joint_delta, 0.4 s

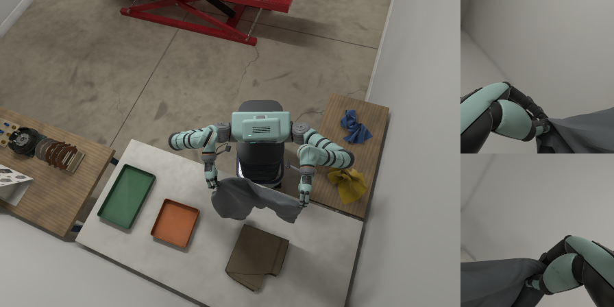R joints 154 75 -68 92 -134 112 -156, 514 -188 516, 47 17 -87, 88 -14 45, 0, tips 12 34 105, 18 41 105, 3 40 105. L joints 132 67 -46 95 82 -98 79, 586 160 537, 77 -6 -63, -63 5 -77, 0, tips 14 -34 105, 17 -45 105, 3 -38 106. Torso joints 106. Base. Camera 770 -8 1580, -35 -11 -93, -5 99 -10

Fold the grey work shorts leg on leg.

R567474462450440498428500t505535479i496477485m501489493 L483508494512532486510500t503466480i498521489m502511493 B500500500
